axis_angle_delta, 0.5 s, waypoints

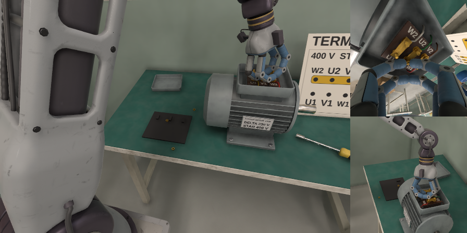R 794 -340 232, -7 -35 -93, 70 -69 21, 5, tips 19 -11 131, 18 10 131, -18 6 129, -18 -6 130. Base. Camera 275 -214 535, 70 24 -68, 25 -96 -7

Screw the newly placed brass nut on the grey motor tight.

position: -0.3 0.3 0.0; rotation: 0.03 0.03 -1.00 13.0; gripper: 0.0; thumb: 0.0 0.2 -0.1; index: 0.0 -0.5 -0.3; middle: 0.0 -0.1 -0.1; ring: 0.0 0.2 -0.1
base: 0.0 0.0 0.0
